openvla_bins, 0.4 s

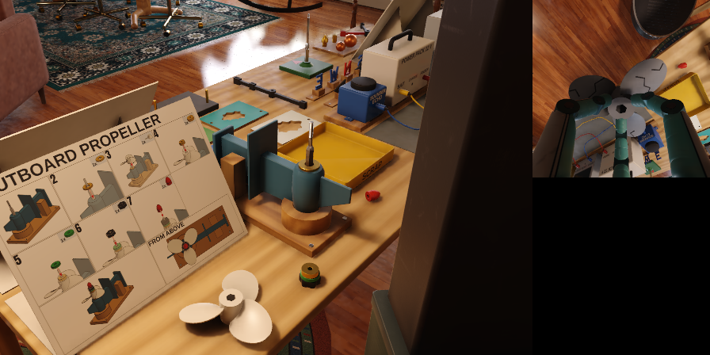R 503 -240 1035, 0 84 55, -94 -18 28, 32, tips 0 -24 151, 21 12 151, -21 12 151. Base. Camera 674, 0 -83 -55

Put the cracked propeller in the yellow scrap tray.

113 132 136 128 117 121 30 128 128 128 128 128 128 128 128 128 128 128 128
